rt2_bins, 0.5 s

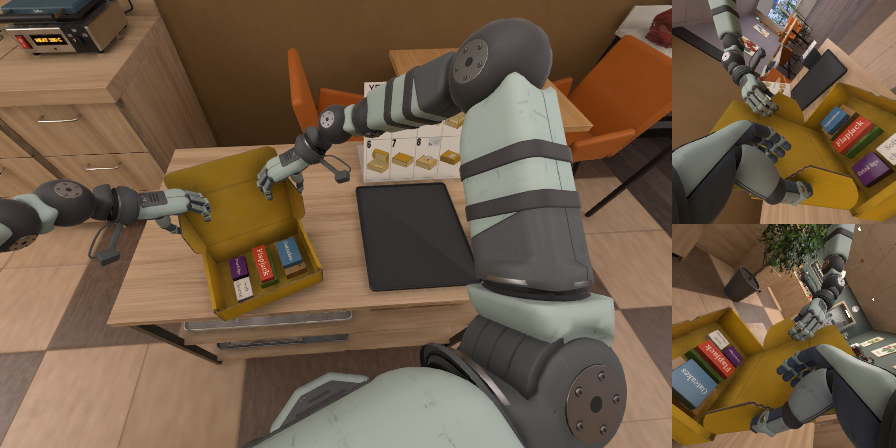R 547 -92 957, 13 19 -97, 9 98 20, 54, tips 12 -3 104, 18 64 106, 4 64 105, -11 65 102. L 548 98 955, 14 -19 -97, -8 98 -20, 46, tips 12 -6 104, 18 -64 105, 3 -65 105, -11 -65 102. Base. Head -25 55. Camera 121 -30 1429, 52 -24 -82, -42 -91 0

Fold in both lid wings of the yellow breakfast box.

0 128 123 128 130 125 128 122 128 128 128 128 120 128 128 122 128 128 122 128 127 133 127 127 127 126 143 128 129 128 128 134 128 128 134 128 128 134 128 128 128 128 128 128
